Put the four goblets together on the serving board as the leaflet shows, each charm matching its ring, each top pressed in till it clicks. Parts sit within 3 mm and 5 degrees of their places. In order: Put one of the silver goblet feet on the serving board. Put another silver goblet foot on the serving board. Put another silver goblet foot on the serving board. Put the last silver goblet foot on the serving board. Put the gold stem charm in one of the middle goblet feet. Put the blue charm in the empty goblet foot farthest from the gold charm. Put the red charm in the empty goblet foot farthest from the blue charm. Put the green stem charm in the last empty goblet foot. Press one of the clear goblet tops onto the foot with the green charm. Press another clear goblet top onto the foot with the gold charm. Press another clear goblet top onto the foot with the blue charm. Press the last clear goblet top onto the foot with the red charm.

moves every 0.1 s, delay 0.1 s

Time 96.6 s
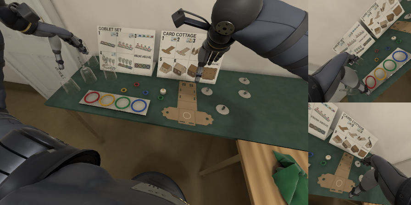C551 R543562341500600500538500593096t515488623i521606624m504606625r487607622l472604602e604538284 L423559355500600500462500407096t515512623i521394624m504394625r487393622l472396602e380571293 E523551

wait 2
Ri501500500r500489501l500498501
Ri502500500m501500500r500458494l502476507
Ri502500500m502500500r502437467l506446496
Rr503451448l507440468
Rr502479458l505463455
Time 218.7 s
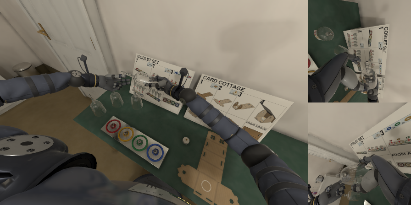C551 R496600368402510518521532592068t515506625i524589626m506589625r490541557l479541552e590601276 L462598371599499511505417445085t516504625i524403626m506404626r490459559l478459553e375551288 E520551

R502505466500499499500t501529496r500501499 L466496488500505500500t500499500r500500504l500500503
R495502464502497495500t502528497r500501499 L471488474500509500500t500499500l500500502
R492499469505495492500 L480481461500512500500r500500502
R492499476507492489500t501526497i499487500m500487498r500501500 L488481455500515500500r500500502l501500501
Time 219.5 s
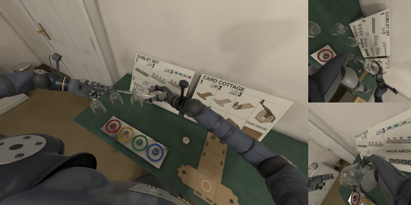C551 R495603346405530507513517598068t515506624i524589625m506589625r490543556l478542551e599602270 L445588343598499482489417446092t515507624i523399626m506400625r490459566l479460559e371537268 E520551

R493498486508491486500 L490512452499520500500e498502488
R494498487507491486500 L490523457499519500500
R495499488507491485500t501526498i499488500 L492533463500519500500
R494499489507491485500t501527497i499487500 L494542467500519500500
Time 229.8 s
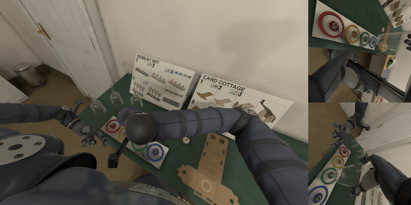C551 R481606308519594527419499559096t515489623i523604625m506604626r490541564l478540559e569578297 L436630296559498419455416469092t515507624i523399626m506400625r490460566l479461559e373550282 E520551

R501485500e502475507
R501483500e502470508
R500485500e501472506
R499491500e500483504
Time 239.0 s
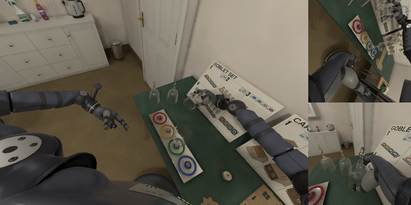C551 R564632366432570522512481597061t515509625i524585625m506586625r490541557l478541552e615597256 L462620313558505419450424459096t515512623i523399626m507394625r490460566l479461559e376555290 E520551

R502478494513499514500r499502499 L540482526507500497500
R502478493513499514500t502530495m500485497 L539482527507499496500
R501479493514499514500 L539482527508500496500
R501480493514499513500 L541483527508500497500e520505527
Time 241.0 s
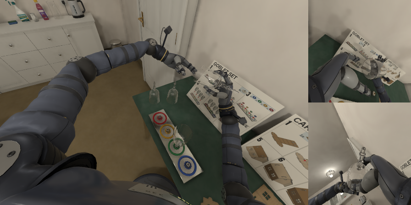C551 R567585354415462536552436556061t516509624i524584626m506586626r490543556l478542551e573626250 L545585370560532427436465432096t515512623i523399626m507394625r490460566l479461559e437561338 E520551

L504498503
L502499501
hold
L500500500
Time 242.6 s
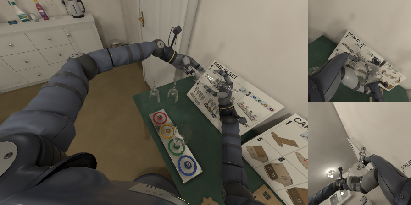C551 R567584354415462535552436556061t516509624i524584625m506586625r490543556l478542551e573626250 L554583364564533430439466428092t515508624i524402627m506398625r490460566l479461559e439558338 E520551

L504500496t500487500i500494498m500512500
Lt500492500i500494499m500507500
Lt500491501i500509501m500505500r500500499
Lt501476499i499519501m500512499r500500497l501499498
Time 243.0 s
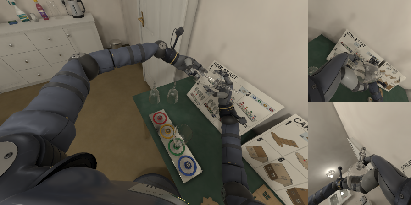C551 R567584354415462535552436556061t516509624i524584625m506585625r490543556l478542551e573626250 L556583362564532430439466428078t515496624i524398625m506408625r490460566l479461559e440558338 E520551

Lt503462495i499524501m500520498
Lt503462494i499516500m500521497r500500497l501500497
Rt501532494m500484497 Lt503460492i499517499m500523496r500500497l500500498
Rt501524497i499488499m500488498 Ll500500498
R500500499t500508500i500496500m500496500 Lr500500497l500500498
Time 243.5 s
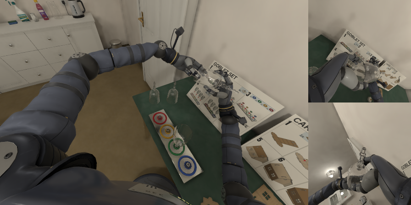C551 R567584354415462536552436556061t515509624i524584625m506586625r490543556l478542551e573626250 L556583362564532430439466428069t515493625i524410626m506409625r490460562l479460556e440558338 E520551

R502501498t500499500i500501500m500501500 Ll500499498
R506502497t501498500i500502500m500502500 L499500501t503462493i499516500r500499497l500499498
R511505494t501497500i500503500m500503500 L497500504t503465494i499515500m500522497l500499498
R521510490t501496500i500504500m500504500 L492500508t503467495i499514500m500520497r500499498l500499498
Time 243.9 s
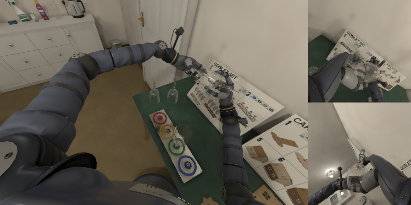C551 R568585353415462535552436556066t515507624i524587625m506588625r490543556l478542551e574626250 L556583363564533430439466428069t515493625i524410626m506409625r490460558l478459553e440558338 E520551

R530514487t500489500i500511500m500511500r500498504l501498502 L487500511t502469495i498513500m500519497r500499498l500499498
R529513487t500487500m500512500r500499504l501497503 L485501512501501501500t502470496i498512500
R521511490500500499500t499491500i500508500m500507500r500498507l500498505e514498494 L484501509503502502500t501471496m500518497r500499499
R505508497500499494500 L484503499507503504500i499511501m500518498r500498499
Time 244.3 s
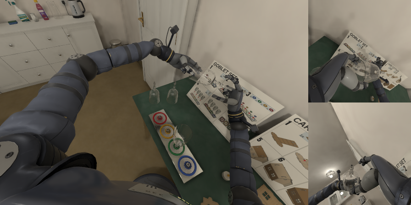C551 R581591348415462536552436556092t515493624i524599625m506600625r490541561l479539554e580625246 L549583367562535430439466429069t516493624i523410626m506409625r490458556l478458551e438559338 E520551

R488506503499497488500r500499505 L485505490512505505500t501472497
R477502508499496484500t500501500r500500502l501500502 L486506483514506506500t501470496i499512500
R474499510499496482500r500500502 L487506481515506507500t501467495i499514500m500520497
R474502510498496481500l500500502 L489506481515507508500t502464494i499516500m500522497e488482498
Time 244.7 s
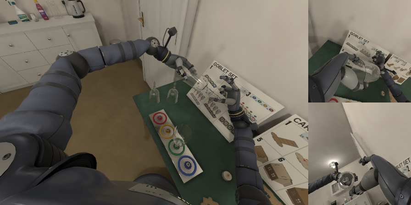C551 R572593350407482531534427559092t515493625i524600626m506600625r490540565l479539558e585623249 L543587361553554434436475428069t515493624i523409626m506409625r490457556l478458551e431554337 E520551

R476507508498496481500l500500502 L490505482515507508500e490481498
R481513507499496481500 L491505483515507508500t501465494i499515500m500521497e491482497
R485517505499497481500e515491506 L491506483515507507500t501467495i499514500m500520497
R488520504498497481500 L491506483515507507500
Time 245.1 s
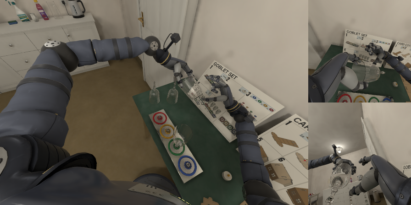C551 R564598353404507526511422561092t515493624i524600626m506600625r490540566l479539559e589619251 L539589355540571443432482429069t515493624i524410626m506409625r490457556l478458551e428547336 E520551

R491521503498496481500 L491505483515507508500t501469495i499513500m500519497
R493524502498496481500 L491507483515507508500
R495524501499496482500 L492506483515507507500
R496524501499496483500 L493507483515507507500t501470496i499512500
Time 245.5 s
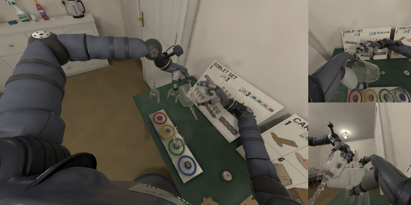C551 R560610354408534520485424563092t515493624i524600626m506600625r490540566l479539560e595616254 L534593348526587458426490434069t515494624i524410626m506409625r490457556l478458551e426541335 E520551

R497523501499497485500 L493507483515507508500t501471497m500518498
R498518500499498489500 L492507482515507508500t501472497i499511500m500517498
R499514500499499493500 L492508482515506508500
R500508500500499495500 L491509482515506507500t501473497i499510500
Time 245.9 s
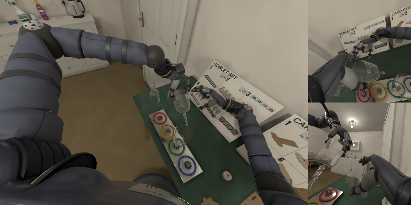C551 R559619354416552516468429563092t515493624i524600626m506600625r490540566l479539560e598613256 L530597341512597477420496440069t515494624i524410626m506409625r490457556l478458551e425535334 E520551

R500504500 L491509482515507507500t501470497i499511501
L491510482515507508500t501469496i499512500m501518497
L491511482515507508500
L492513482515507508500t502465495i498515500m500520497e513494502
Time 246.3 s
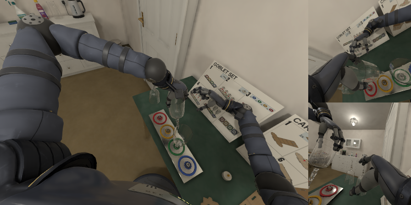C551 R560621354418554516466430563092t515493624i524600626m506600625r490540566l479539560e598613256 L525602334498600502414499449069t515494624i524410626m507409625r490457556l478458551e429531334 E520551

L493515483515507507500e517496503
L494515485514506507500t502466495i498514500
L494515488512505506500
L496514492509504504500
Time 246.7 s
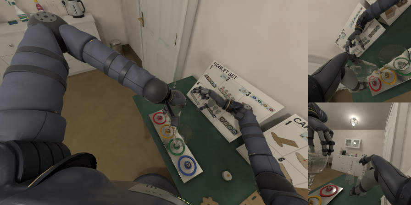C551 R560621354418554516466430563092t515493624i524600626m506600625r490540566l479539560e598613256 L523607328489597522410500456069t515493624i523410626m506409625r490457556l478458551e434530335 E520551

L498511496506503503500
L499507498
L500503499501501501500
hold
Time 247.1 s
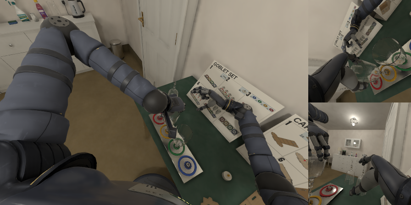C551 R560621354418554516466430563092t515493624i524600626m506600625r490540566l479539560e598613256 L522611327487595529409500459069t515493624i523410626m506409625r490457556l478458551e439533337 E520551

L500500500501500500500t501467495
L500500500
hold
hold
L500501499499500499500
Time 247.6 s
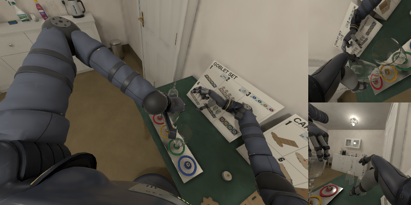C551 R559621354418554516466430563092t515493624i524600626m506600625r490540566l479539560e598613256 L522612327487594530409500460069t515493624i523410626m506409625r490457556l478458551e440533337 E520551

L500502499498500498500
hold
L499502500
R500500500
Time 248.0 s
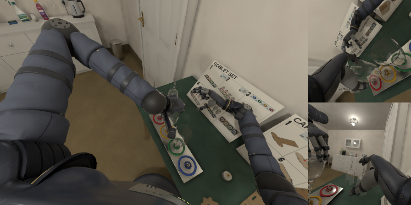C551 R560621354418554516466430563092t515493624i524600626m506600625r490540566l479539560e598613256 L522612327488595529409501460069t515493624i523410626m506409625r490457556l478458551e438534337 E520551

hold
hold
L500501500
L500502500
L500503499
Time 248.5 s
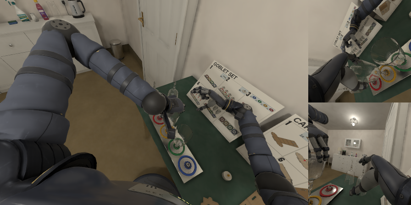C551 R559621354418554516466430563092t515493624i524600626m506600625r490540566l479539560e598613256 L522613327488595529409501460069t515493624i523410626m506409625r490457556l478458551e438535337 E520551

L500505499
L499506499
L499506500
L500504500
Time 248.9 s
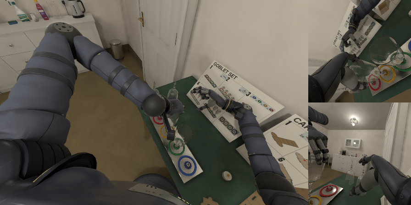C551 R559621354418554516466430563092t515493624i524600626m506600625r490540566l479539560e598613256 L522615326488595529409501460069t515493624i523410626m506409625r490457556l478458551e439536337 E520551

hold
hold
hold
L500503500
L499507500
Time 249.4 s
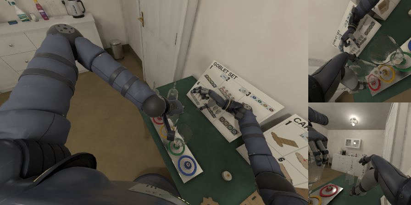C551 R559621354418554516466430563092t515493624i524600626m506600625r490540566l479539560e598613256 L522617327488595529409501460069t515493624i523410626m506409625r490457556l478458551e439538338 E520551

L499508500
L500508500
L500510500e503504501
Re503498500 L499512501
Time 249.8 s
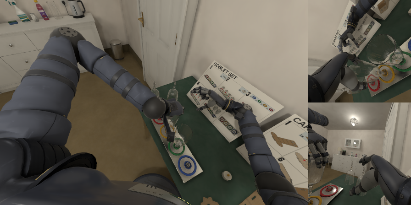C551 R560621354418554516466430562092t515493624i524600626m506600625r490540566l479539560e598613257 L522618327489595530409502460069t513493624i523410626m505409625r490457556l478458551e440539339 E520551

L499512502t504468496i500514500m501517498
Lt504470496i500513500
Lt504473497i499511500m501515498
Lt504478498i499508500m501513499
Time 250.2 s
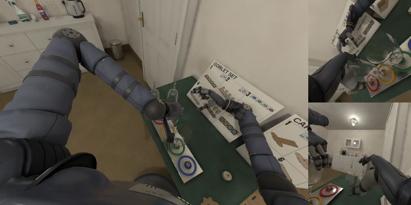C551 R560621354418554516466430563092t515493624i524600626m506600625r490540566l479539560e599612256 L522620327489595529409502460065t513491624i524412626m505410625r490457556l478458551e440540338 E520551

Lt503481499i499506501m501511500
Lt503484500i499505501m501510500
Lt503486500
L499506500t504481499i499507500m501512499
L499507500t504472496i499512500m501516498
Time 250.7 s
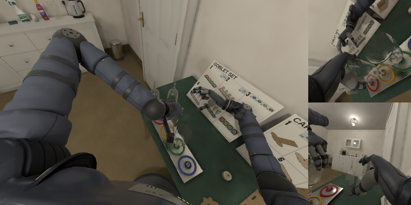C551 R559621354418554516466430563092t515493624i524600626m506600625r490540566l479539560e599612257 L522620327489595529409502460066t513492624i523411626m505410625r490457556l478458551e440540338 E520551

L499507500t504468495i499513500m500517498
L499506500t503468494i499515499m500520497
Lt504471495i499514499m501519497
Lt504474497i499512500m501517498
Lt503478498i499509500m501514499
Lt503482499i499507500m501512499
L499505500t503486499i500505500m501510499
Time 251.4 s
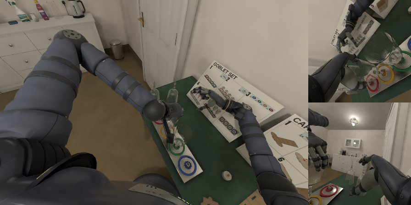C551 R560621354418554516466430563092t515493624i524600626m506600625r490540566l479539560e599612257 L522621327489595530409502460064t513491624i523413626m505411625r490457556l478458551e440541339 E520551

L499502500t503487499
L499500500
L499498500t502485499i499506500m501511499
L500497499
L500497499t500484499
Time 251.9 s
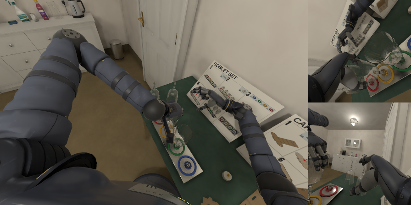C551 R559621354418554516466430563092t515493624i524600626m506600625r490540566l479539560e599612256 L522621327488595529409501460065t515491624i524412626m506411625r490457556l478458551e440540338 E520551

hold
hold
hold
L500500501
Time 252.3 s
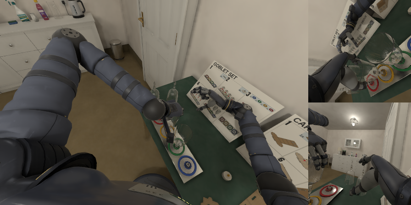C551 R559621354418554516466430563092t515493624i524600626m506600625r490540566l479539560e599612256 L522620326488595529409501460064t514491624i523412625m506411625r490457556l478458551e440540338 E520551

L499500502
L499501502
hold
L500502500
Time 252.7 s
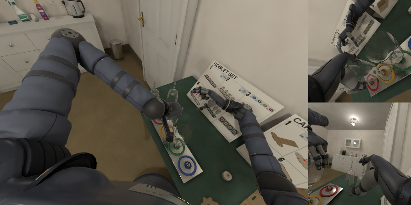C551 R559621354418554516466430563092t515493624i524600626m506600625r490540566l479539560e599612256 L522620327488595529409501460064t514491624i523412625m506411625r490457556l478458551e439540338 E520551

Lt501488499i499505500m500508499
Lt500496500i500502500m500503500
L500499499t500501500i500499500m500499500
L500497500t500502500i500498500m500498500
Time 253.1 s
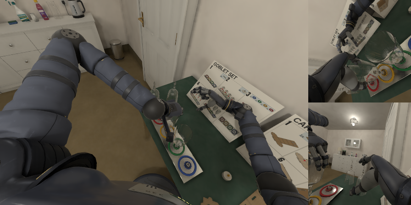C551 R559621354418554516466430563092t515493624i524600626m506600625r490540566l479539560e599612256 L521621327488595529409501460066t514492624i524412625m506410625r490457556l478458551e439540338 E520551

L500496500t500503500i500497500m500497500
L500494500t500504500i500496500m500496500
L500489500t501514500i500489500m500489500r500502504l500502504
L500481501t501517499i500488500m500487500l500501503
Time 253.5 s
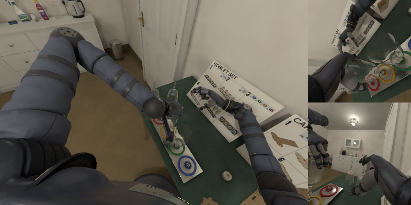C551 R559621354418554516466430563092t515493624i524600626m506600625r490540566l479539560e599612256 L522618327488595529409501460075t514497624i524407626m506406625r490457556l478458551e439539338 E520551

L500475501t501512499i500493500m500492500r500502507l501502505e495479495
L500475500t500504499i500497499r500500504l500500503e496478495
L500479500r500500504l500500503
L500488500t500499500l500500502
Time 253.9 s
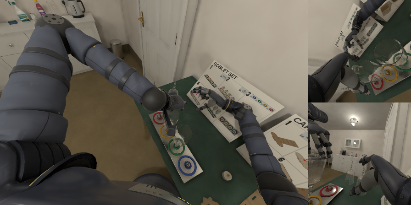C551 R559621354418554516466430563092t515493624i524600626m506600625r490540566l479539560e599612256 L522608328488595529409501460096t515511623i524398626m506395625r490459563l478460556e437532336 E520551

Lr500501503l501501503
hold
hold
R500495501497502499500 L495496504499497499500
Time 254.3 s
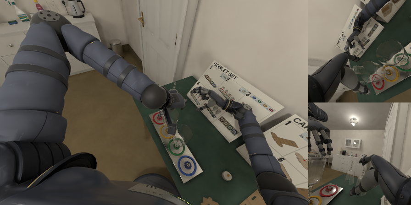C551 R559621354418554516466430563092t515493624i524600626m506600625r490540566l479539560e599612256 L521607328488595529409501460096t515510623i524400626m506395625r490460566l479461560e436530335 E520551

R499490504495505498500 L489492508497494498500
R499487508493508497500 L484488511495491496500
R498486513491510497500 L482485513494488495500
R498487516489511496500 L481485515493487495500
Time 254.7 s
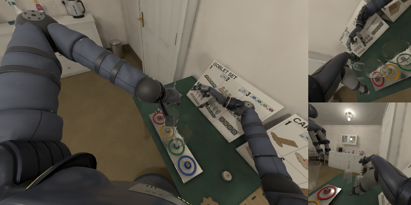C551 R559617357421559518469437571092t515493624i524600626m506600625r490540566l479539560e601611255 L516603331490597522414503450096t515510623i524400626m506395625r490460566l479461560e429529334 E520551

R499490518488512496500 L480486515493486495500e471496488
R500492519488512496500 L480486516493485495500
R500493518489512496500 L480487516493485495500
R499495517489512496500 L480487516493486495500
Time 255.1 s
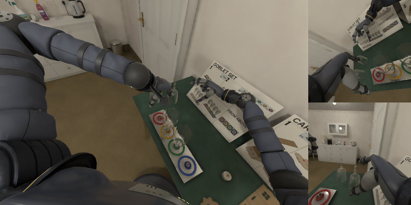C551 R559614365428567520480453586092t515493624i524600626m506600625r490540566l479539560e606606257 L508597337494599510427503432096t515510623i524400626m506395625r490460566l479461560e416529328 E520551

R499496517488512496500 L481487515494488496500
R499495518488513496500 L484489512495491497500
R498496518489513496500 L488491509496493498500
R498497519489512496500 L493495505
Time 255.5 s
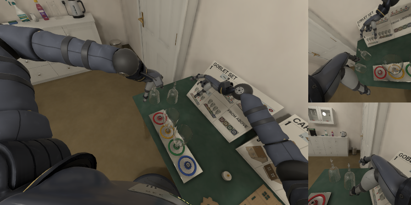C551 R559612373436575520494470595092t515493624i524600626m506600625r490540566l479539560e609599263 L500592343500600501439500421096t515510623i524400626m506395625r490460566l479461560e406530323 E520551

R498498520488512496500
R497499520488513496500
R495500519488512495500
R495501518489511496500
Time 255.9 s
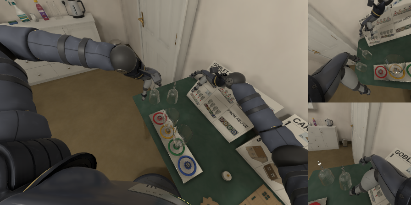C551 R558612381445581517511487599092t515493624i524600626m506600625r490540566l479539560e606592272 L499591344500600500441500420096t515510623i524400626m506395625r490460566l479461560e404530321 E520551

R494504516491510496500
R494506511494507497500
R495506506496505498500
R497505503497503499500
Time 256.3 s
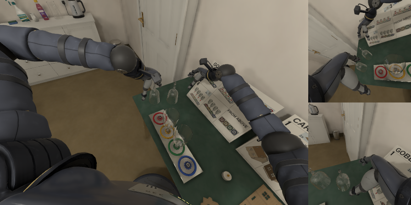C551 R556614387451586513523498597092t515493624i524600626m506600625r490540566l479539560e599587281 L499591343500600500441500420096t515510623i524400626m506395625r490460566l479461560e404530321 E520551

R498503501
hold
hold
hold
R494512500
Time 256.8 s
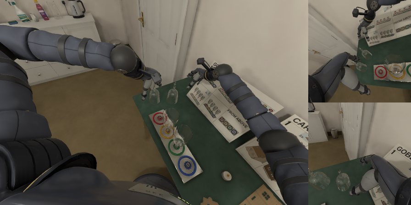C551 R555615388451587512525500597092t515493624i524600626m506600625r490540566l479539560e598587282 L499591344500600500441500420096t515510623i524400626m506395625r490460566l479461560e404530321 E520551

R487525501
R480537502
R477543504500501500500e481514503
R477543506
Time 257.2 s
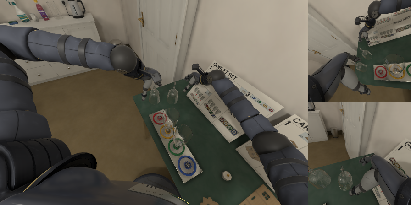C551 R550625388451586512524500597092t515493624i524600626m506600625r490540566l479539560e593591282 L499591344500600500441500420096t515510623i524400626m506395625r490460566l479461560e404530321 E520551

R479539507
R485529505
R490518503
R496508501
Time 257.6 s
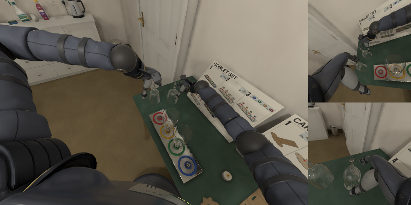C551 R541641391451586512525500597092t515493624i524600626m506600625r490540566l479539560e583595284 L499591343500600500441500420096t515510623i524400626m506395625r490460566l479461560e404530321 E520551

hold
hold
hold
R494508502t500501500i500499500
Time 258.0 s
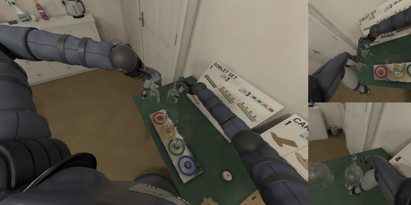C551 R540644391451586513525500597092t515493624i524600626m506600625r490540566l479539560e582596285 L499591344500600500441500420096t515510623i524400626m506395625r490460566l479461560e404530321 E520551

R489517504t500507501i500497500m500497500r500500499
R490516503t500503500r501500500
R494509502t500510500i500490500m500489500
R498504501t500509500i500489500m500488500
